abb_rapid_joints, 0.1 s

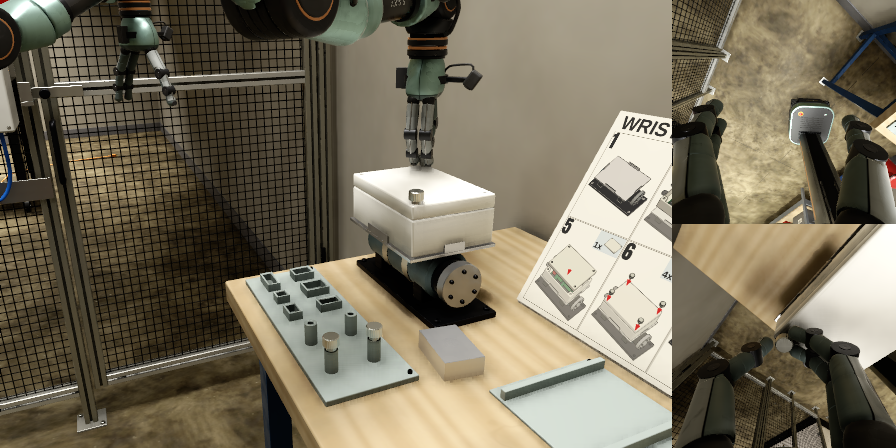R joints 41 4 55 3 -96 164, 624 -278 179, 1 0 -100, -97 -23 0, 17, tips 0 -21 145, 12 13 147, -12 13 147. L joints 28 9 87 9 -115 90, 547 297 242, 0 0 -100, 0 -100 0, 126, tips 0 75 145, 12 -74 147, -12 -74 147. Torso joints 932. Base. Camera -179 -666 384, 77 54 -34, 57 -82 -1
T_ROB_R: MoveAbsJ [41.0,4.3,54.9,3.1,-95.5,163.9], vmax, fine, tool0;
T_ROB_R: g_MoveTo 16.9;
T_ROB_R: Set_thumb [0.0,-20.7,145.0];
T_ROB_R: Set_index [11.5,13.1,147.2];
T_ROB_R: Set_middle [-11.5,13.4,146.9];
T_ROB_L: MoveAbsJ [28.1,9.4,87.5,9.3,-115.4,89.5], vmax, fine, tool0;
T_ROB_L: g_MoveTo 126.1;
T_ROB_L: Set_thumb [0.0,75.1,145.4];
T_ROB_L: Set_index [11.5,-74.1,146.5];
T_ROB_L: Set_middle [-11.5,-74.1,146.5];
Set_torso [932.0];
Set_base [0.0,0.0,0.0];

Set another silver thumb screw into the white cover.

T_ROB_R: MoveAbsJ [41.0,4.3,55.0,3.1,-95.6,163.8], vmax, fine, tool0;
T_ROB_R: g_MoveTo 27.1;
T_ROB_R: Set_thumb [0.0,-21.7,145.0];
T_ROB_R: Set_index [11.5,23.1,146.2];
T_ROB_R: Set_middle [-11.5,21.4,146.9];
T_ROB_L: MoveAbsJ [28.1,9.4,87.5,9.3,-115.4,89.6], vmax, fine, tool0;
Set_base [0.1,0.1,0.0];
